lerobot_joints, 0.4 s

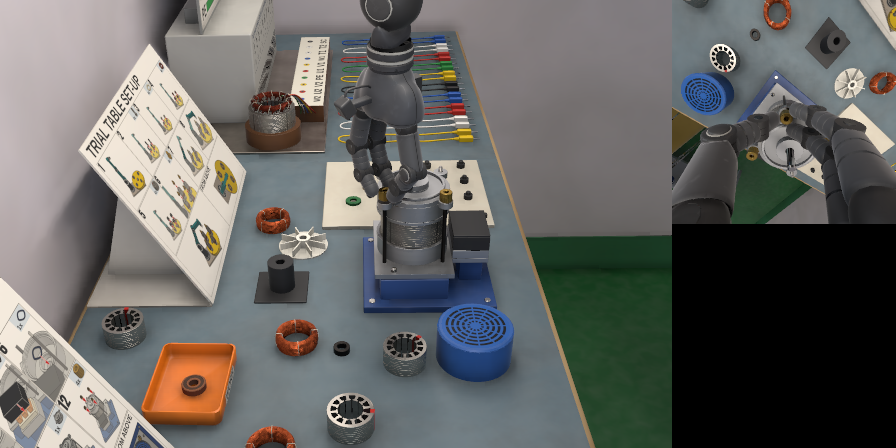R joints 129 28 -127 116 -62 22 -153, 688 -134 188, 2 -2 -100, 83 -56 3, 10, tips 0 -17 176, 15 16 178, -15 14 178. Torso joints 662. Base. Camera 383 782 727, 33 -78 -53, -93 -37 -3
{"j1.pos": 128.9, "j2.pos": 27.9, "j3.pos": -126.9, "j4.pos": 116.4, "j5.pos": -61.8, "j6.pos": 21.6, "j7.pos": -153.0, "grip.pos": 6, "thumb_x.pos": 0.0, "thumb_y.pos": -17.1, "thumb_z.pos": 176.4, "index_x.pos": 15.2, "index_y.pos": 16.3, "index_z.pos": 178.0, "middle_x.pos": -15.2, "middle_y.pos": 14.0, "middle_z.pos": 178.1, "t1.pos": 662.2, "forward.pos": 0.0, "left.pos": 0.0, "turn_left.pos": 0.0}

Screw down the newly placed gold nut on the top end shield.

{"j1.pos": 129.9, "j2.pos": 28.3, "j3.pos": -127.3, "j4.pos": 115.3, "j5.pos": -61.3, "j6.pos": 24.5, "j7.pos": -165.9, "grip.pos": 8, "thumb_x.pos": 0.0, "thumb_y.pos": -18.0, "thumb_z.pos": 176.4, "index_x.pos": 15.2, "index_y.pos": 17.2, "index_z.pos": 177.9, "middle_x.pos": -15.2, "middle_y.pos": 16.7, "middle_z.pos": 178.3, "t1.pos": 662.2, "forward.pos": 0.1, "left.pos": 0.0, "turn_left.pos": 0.0}
